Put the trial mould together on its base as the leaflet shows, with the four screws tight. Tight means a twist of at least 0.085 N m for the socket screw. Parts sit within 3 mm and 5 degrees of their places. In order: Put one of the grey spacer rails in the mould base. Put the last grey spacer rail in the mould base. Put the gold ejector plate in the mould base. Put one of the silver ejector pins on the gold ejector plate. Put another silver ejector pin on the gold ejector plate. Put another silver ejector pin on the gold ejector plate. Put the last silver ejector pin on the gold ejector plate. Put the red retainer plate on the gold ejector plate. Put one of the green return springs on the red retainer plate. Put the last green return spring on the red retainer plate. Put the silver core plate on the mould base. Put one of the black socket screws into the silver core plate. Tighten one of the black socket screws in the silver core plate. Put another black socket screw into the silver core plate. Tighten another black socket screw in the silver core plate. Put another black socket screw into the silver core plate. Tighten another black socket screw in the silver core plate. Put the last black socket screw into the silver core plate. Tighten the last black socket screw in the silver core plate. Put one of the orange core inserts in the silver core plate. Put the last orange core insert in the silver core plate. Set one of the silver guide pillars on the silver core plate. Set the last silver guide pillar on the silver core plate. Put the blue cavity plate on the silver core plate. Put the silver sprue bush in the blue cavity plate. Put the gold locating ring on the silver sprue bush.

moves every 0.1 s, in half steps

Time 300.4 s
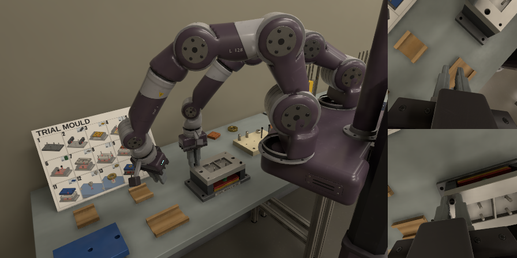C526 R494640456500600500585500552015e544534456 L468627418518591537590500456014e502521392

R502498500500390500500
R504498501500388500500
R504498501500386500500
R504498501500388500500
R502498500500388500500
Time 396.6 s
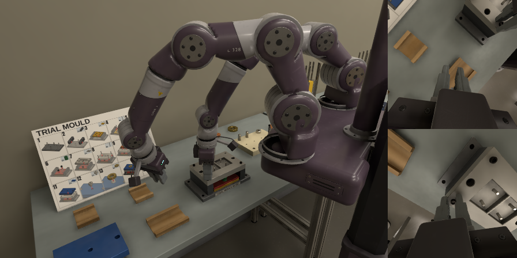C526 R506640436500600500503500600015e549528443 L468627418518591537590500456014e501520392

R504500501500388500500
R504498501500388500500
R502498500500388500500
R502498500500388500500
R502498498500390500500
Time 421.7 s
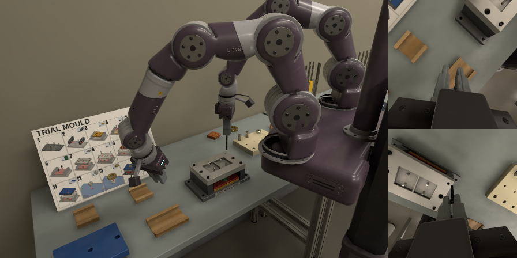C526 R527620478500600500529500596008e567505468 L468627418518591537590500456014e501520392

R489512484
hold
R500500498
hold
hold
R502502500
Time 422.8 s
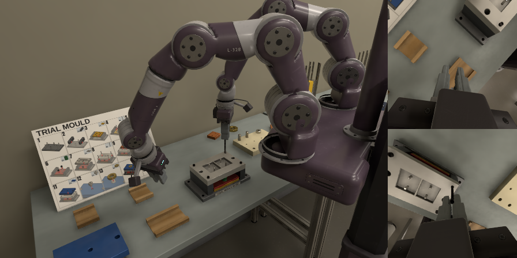C526 R526623477500600500529500596008e564508468 L468627418518591537590500456014e501520392

R504510503
R502510502
R502506500
hold
hold
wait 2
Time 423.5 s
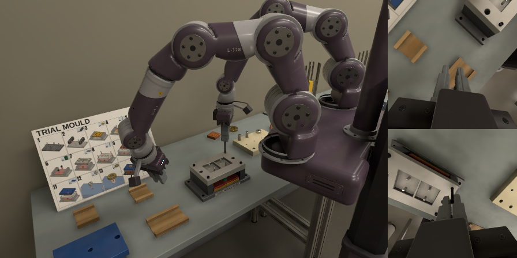C526 R526626477500600500529500596008e563510468 L468627418518591537590500456014e501520392

R504498501
hold
R504498501
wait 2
R504510501
R506520499
R506522499500498500500
R504518499
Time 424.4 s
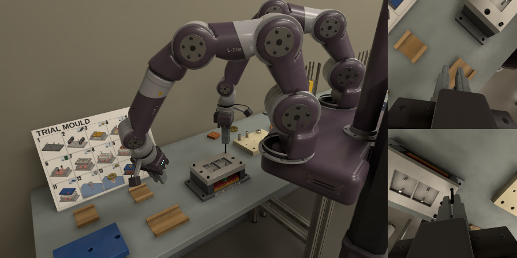C526 R527629477500600500528500596008e562512469 L468627418518591537590500456014e501520392

R502522498
R502528498
R504532501
R504532503
R504524503
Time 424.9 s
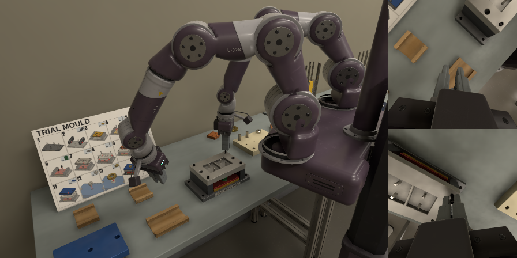C526 R527637477500600500528500596008e558517469 L468627418518591537590500456014e501520392

R504518501
R504512501
R504510501
hold
R504510503
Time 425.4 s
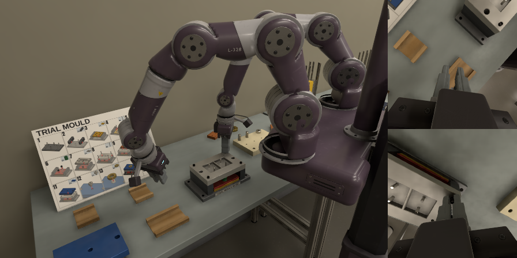C526 R526639477499600500528500596008e557519470 L468627418518591537590500456014e501520392

hold
hold
R504504503
R504498503500504500500
R504500503500514500500
R504502503500526500500
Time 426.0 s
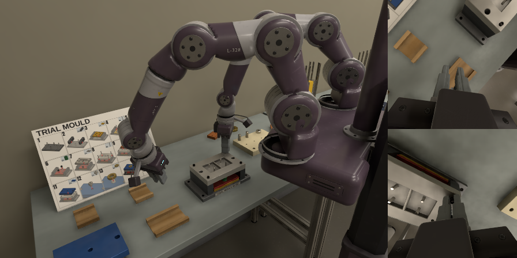C526 R526639477500600499532501595008e557519470 L468627418518591537590500456014e501520392

R502504502500532500500
R502506502500532500500
R502508502500532500500
R502510502500532500500
R502510502500522500500
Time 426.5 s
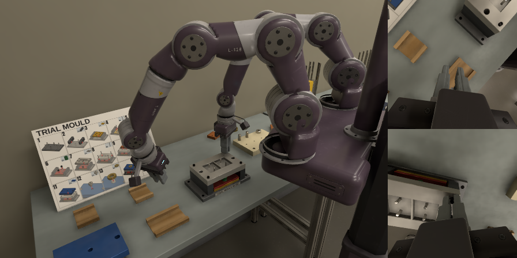C526 R526639477500600499557501582008e557520470 L468627418518591537590500456014e501520392

hold
hold
R502510502500542498500
R502510502500586498500
R502508502500604500500
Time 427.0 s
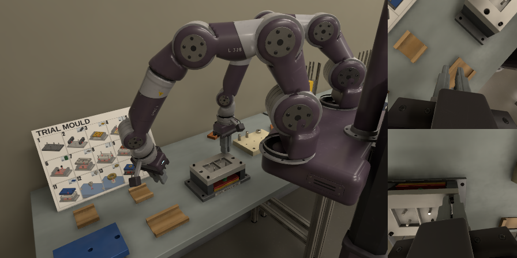C526 R526639476500600499575500566008e557520470 L468627418518591537590500456014e501520392

R502508502500606500500
R502508502500608500500
R502508502500606500500
R502508502502606500500
R502508502502608500500
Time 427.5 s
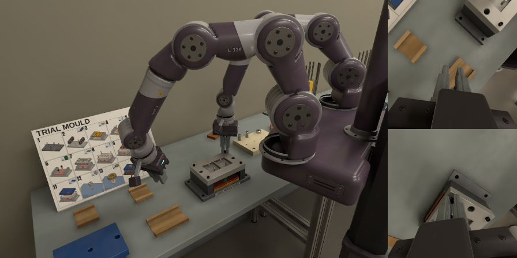C526 R526639476500600500595500467008e557520470 L468627418518591537590500456014e501520392

R502508502500608500500
R502508502500606500500
R504508503500606500500
R504506503500600500500
R504506503500574500500
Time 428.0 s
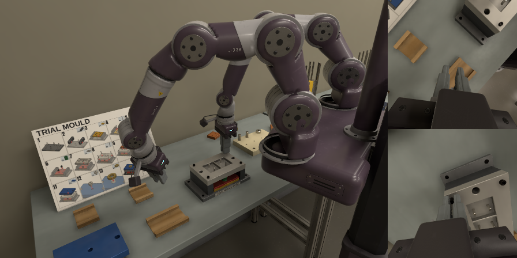C526 R526639477500600499537499407008e557520470 L468627418518591537590500456014e501520392

R504506503502546500500
R504506503502526500500
R504506503500516500500
R504506503500510500500
R504506503500506500500
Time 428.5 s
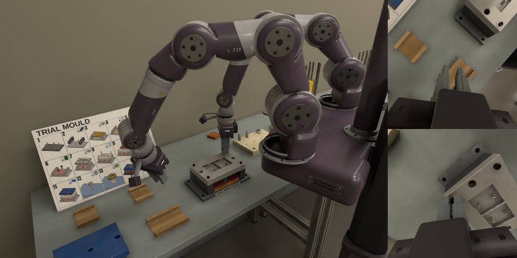C526 R526639477500600500503500400008e557520470 L468627418518591537590500456014e501520392

hold
hold
R504504503500500500507
R504502503500492500500
R504502501500456500500
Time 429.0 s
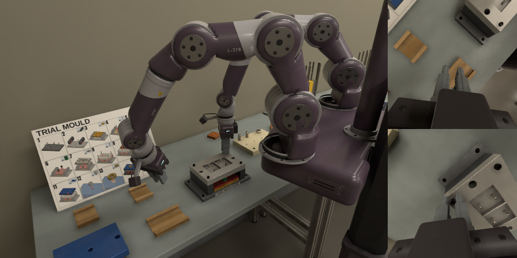C526 R526640477500600499504499400015e557520470 L468627418518591537590500456014e501520392

R502498498502414500500
R502498498502392500500
R502498500500388502500
R502498500498388502500
R504498501500388500500
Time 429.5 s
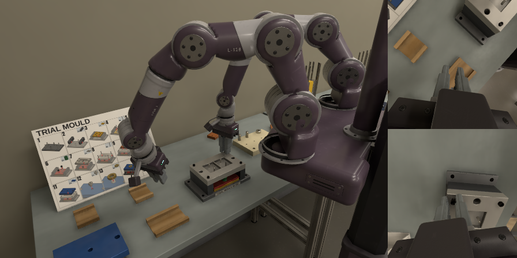C526 R526640477500600500575500434015e557520470 L468627418518591537590500456014e501520392

R502500500500388500500
R502500500500388500500
R502498500500388500500
R504498501500390500500
R504498501500388500500
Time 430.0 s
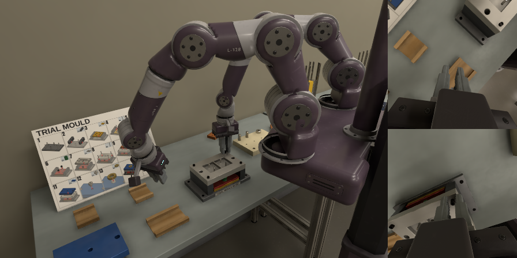C526 R526640477500600500592500539015e557520470 L468627418518591537590500456014e501520392

R504498501500388502500
R502498498500388502500
R502498498500390500500
R502500500500390500500
R502500500500388500500
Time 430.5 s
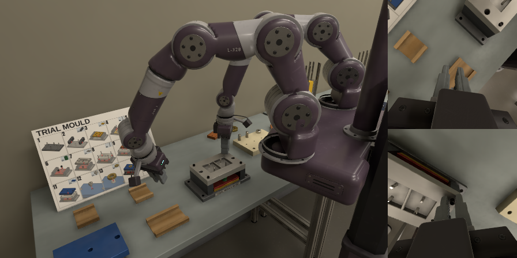C526 R526640477500600499515501599015e557520470 L468627418518591537590500456014e501520392

R502498500500388500500
R504498501502388500500
R504498501502388502500
R504500499500388500500
R502498500500388500500
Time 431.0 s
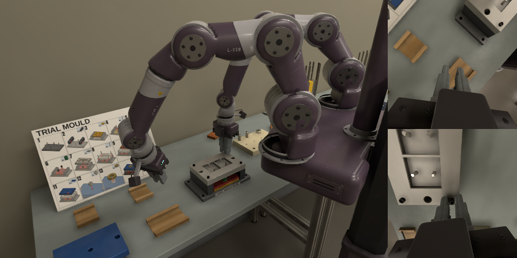C526 R526640477500600500424500565015e557520470 L468627418518591537590500456014e501520392

R502498500500388500500
R502498500500390502500
R502498498500388502500
R504498501500388500500
R504498501500390500500
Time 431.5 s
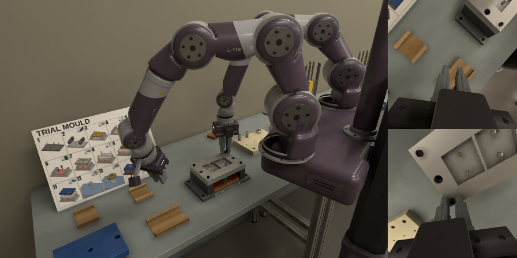C526 R526640477500600500405500468015e557520470 L468627418518591537590500456014e501520392

R502500500500390502500
R502500500500396502500
R502498500500434500500
R502498500500474500500
hold
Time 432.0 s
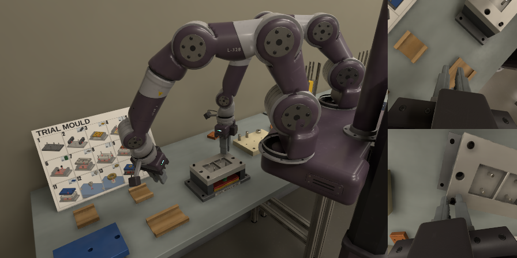C526 R526640477500600500448500415015e557520470 L468627418518591537590500456014e501520392

hold
R504498499500502500493
hold
hold
hold
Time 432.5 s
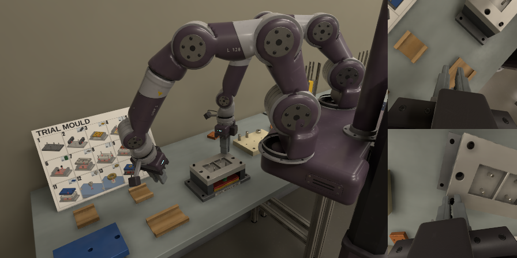C526 R526640477500600500448500414009e557520470 L468627418518591537590500456014e501520392

R504498501500508500500
R504498501500546500500
R504498501500586500500
R504498501500606500500
R504498499500612500500
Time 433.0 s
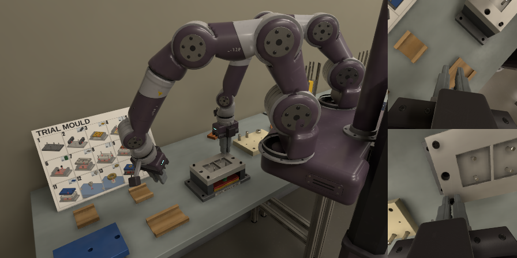C526 R526640477500600499408500461009e557520470 L468627418518591537590500456014e501520392

R504498499500612500500
R502498500500612500500
R502498500500612498500
R502498500500610498500
R502498500500612500500
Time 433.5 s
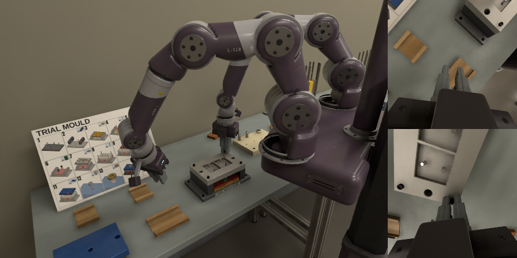C526 R526640477500600500413500549009e557520470 L468627418518591537590500456014e501520392

R502498500500612500500
R500498500500612500500
R500498500500612500500
R500498500500612502500
R500498502500612502500
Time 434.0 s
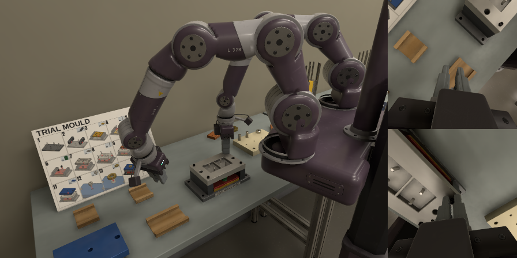C526 R526640477500600500497500600009e557520470 L468627418518591537590500456014e501520392

R500498502500612500500
R502498502500612500500
R502498502500610502500
R502498502500612502500
R501498504500612500500
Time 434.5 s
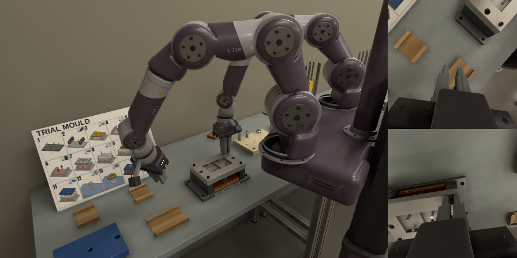C526 R526640476500600499589500546009e557520470 L468627418518591537590500456014e501520392

R501498504500610500500
R502498502502612500500
R502498500502612500500
R502496500500612500500
R502496500500610500500
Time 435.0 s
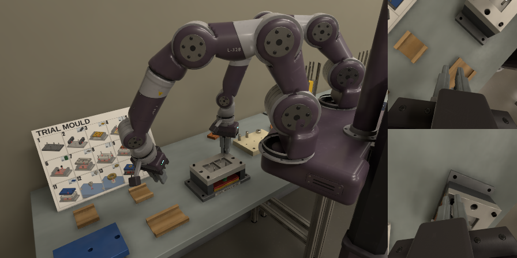C526 R526640477500600499586499449009e557520470 L468627418518591537590500456014e501520392

R502496500502612500500
R502496500502614500500
R502496500500612500500
R502496502500604500506
R502496502500566500500
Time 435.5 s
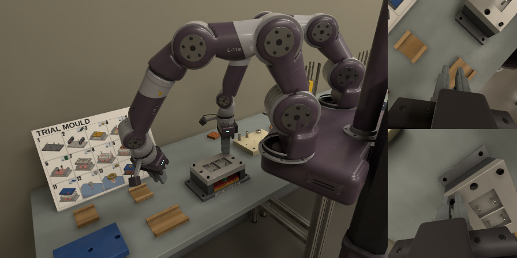C526 R526640477500600500507499400015e556520470 L468627418518591537590500456014e501520392

R502496502502526502500
hold
R504500499500492500500
R504500499500454500500
R504500499500412500500
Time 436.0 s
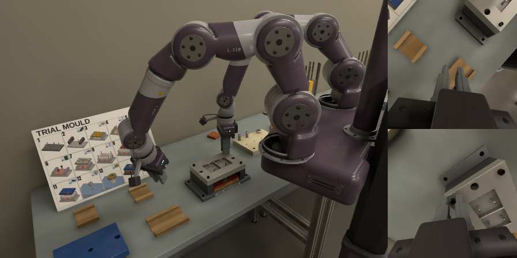C526 R526640477500600500523500403015e557520470 L468627418518591537590500456014e501520392

R504498501500392500500
R504498501500388500500
R502498500500388500500
R502498500500386500500
R504498501500388500500
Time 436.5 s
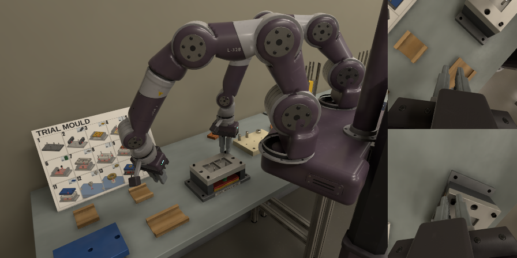C526 R526640477500600500595500469015e557520470 L468627418518591537590500456014e501520392

R504498499500388500500
R504500499500390500500
R502498500500388500500
R502498500498388500500
R502498500498388500500
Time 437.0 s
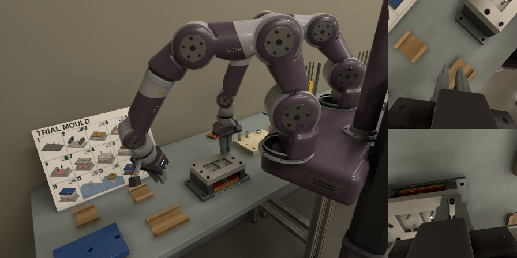C526 R526640477500600499576500565015e557520470 L468627418518591537590500456014e501520392

R502500500500388500500
R502500500500388502500
R502498500500388502500
R504498501500390500500
R504498501502388500500
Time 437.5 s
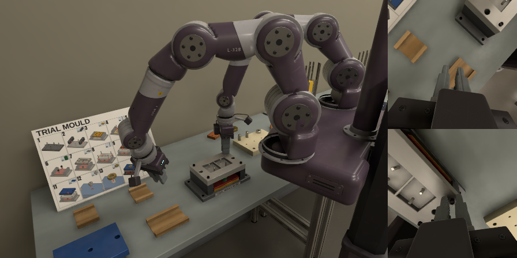C526 R526640477500600499484501599015e557520470 L468627418518591537590500456014e501520392

R502498498500388500500
R502498498500390500500
R502498500500390500500
R502498500500388502500
R502498500500386502500
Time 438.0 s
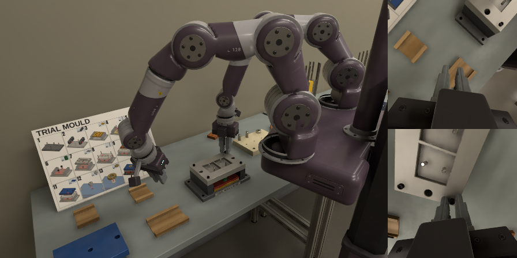C526 R526640477500600499412501547015e557520470 L468627418518591537590500456014e501520392

R504498501500388502500
R504498503500390500500
R504500501502388500500
R502500500502388502500
R502498498500388502500
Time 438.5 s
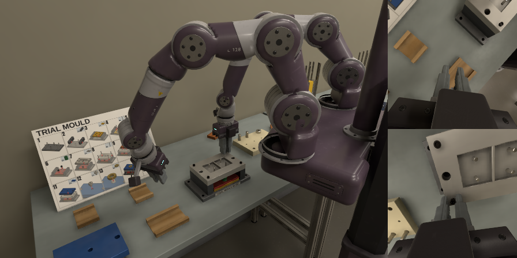C526 R526640477500600500419500441015e557520470 L468627418518591537590500456014e501520392

R502496500500396500500
R502498500500434500500
R502498500500474500500
hold
hold
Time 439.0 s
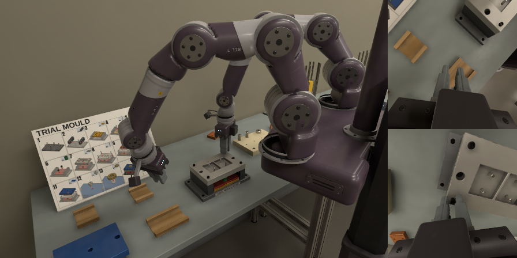C526 R526640477500600500449500414015e557520470 L468627418518591537590500456014e501520392

R502498498500502500493
hold
hold
hold
R504500501500524502500
R504500501500568502500
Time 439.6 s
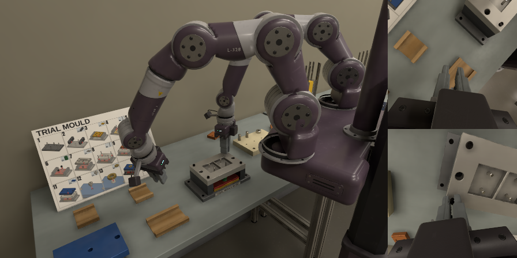C526 R526640477500600500443500418009e557520470 L468627418518591537590500456014e501520392

R504500501500598500500
R504500501500610498500
R504500501500612500500
R504500501500612500500
R502500500500612500500
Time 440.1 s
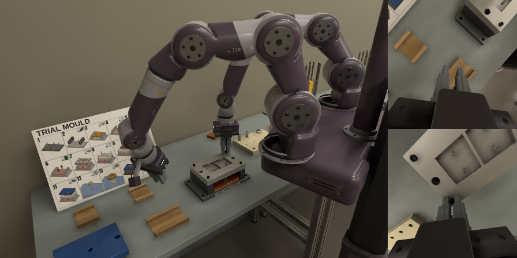C526 R526640477500600500400500501009e557520470 L468627418518591537590500456014e501520392

R502500500498612500500
R502500500500612500500
R502500500500610500500
R500500500500612500500
R500500500500610500500
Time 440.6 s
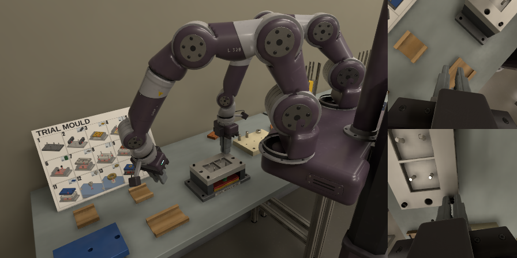C526 R526640477500600500448500586009e557520470 L468627418518591537590500456014e501520392

R500500500500612500500
R500500500500612500500
R500500500500612502500
R500500500500610502500
R500500502500612502500
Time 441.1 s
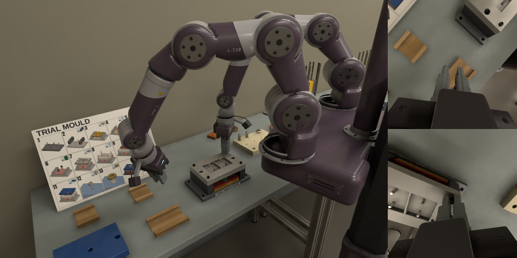C526 R526640477500600500546500589009e557520469 L468627418518591537590500456014e501520392

R502500502500612500500
R502500502500612500500
R502500502500612502500
R502500502500612502500
R502500502500612500500
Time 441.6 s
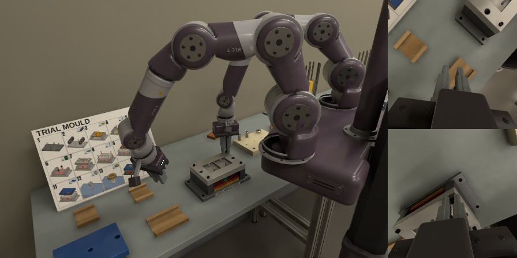C526 R526640477500600499600500507009e557520470 L468627418518591537590500456014e501520392

R502500502500610500500
R502500502502610500500
R502500500502612500500
R502500500500612500500
R502500500500612500500
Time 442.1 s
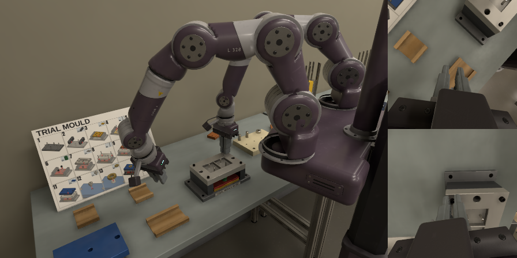C526 R526640477500600499558499419009e557520470 L468627418518591537590500456014e501520392

R504500501502612500500
R504500501502588500506
R504500501500544500500
hold
R502498500
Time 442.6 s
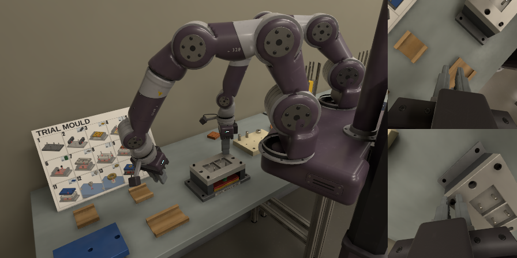C526 R526640477500600500502500400015e556520470 L468627418518591537590500456014e501520392

R502498500500474502500
R502498500500432502500
R504498501500400500500
R504498501500390500500
R504498501500388500500
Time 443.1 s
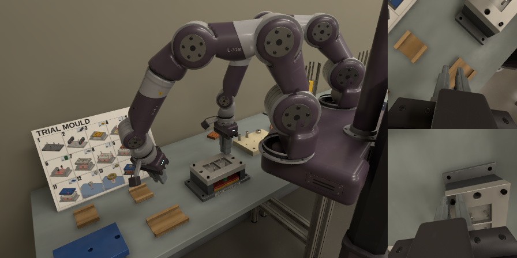C526 R526640477500600500560500420015e557520470 L468627418518591537590500456014e501520392

R502498500500388502500
R502500500500388502500
R504500501500390500500
R504498499500388500500
R502498498500388500500
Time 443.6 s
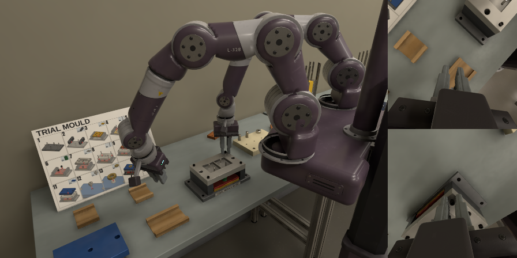C526 R526640477500600500600500509015e557520470 L468627418518591537590500456014e501520392

R502498500500388500500
R502498500500390500500
R502498500500390502500
R502498500500390502500
R504498501500388500500
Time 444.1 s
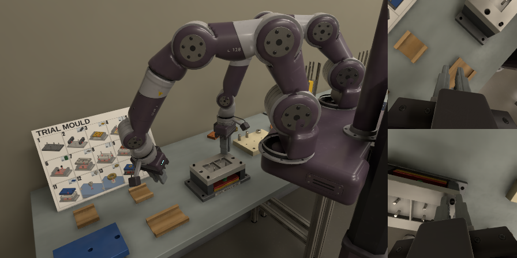C526 R526640477500600499544501590015e557520470 L468627418518591537590500456014e501520392

R504498501500388500500
R502498500500388500500
R502498500500390500500
R502500500502388500500
R504500501500388502500
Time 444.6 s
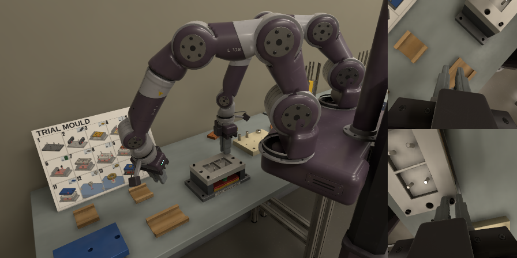C526 R526640477500600500446500584015e557520470 L468627418518591537590500456014e501520392

R504498499500390502500
R502498498500390500500
R502498500502388500500
R502498500500388502500
R502498500500388502500
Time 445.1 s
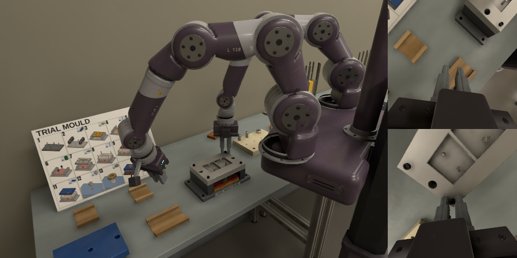C526 R526640477500600500400500509015e557520470 L468627418518591537590500456014e501520392

R502500500500388500500
R502500500500388500500
R502498498500388500500
R502498498500412502500
R504498501500456502500
